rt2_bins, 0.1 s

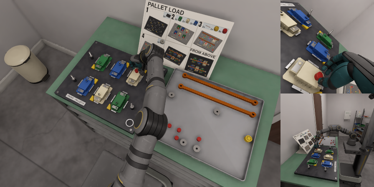R 593 246 80, 0 0 -100, 20 98 0, 16, tips 12 25 105, 21 55 105, 5 53 105. Base. Camera 158 -67 869, 36 26 -90, 47 -88 -7

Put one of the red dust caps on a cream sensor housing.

0 130 114 133 128 128 116 184 128 128 128 128 128 128 128 129 128 128 128 128
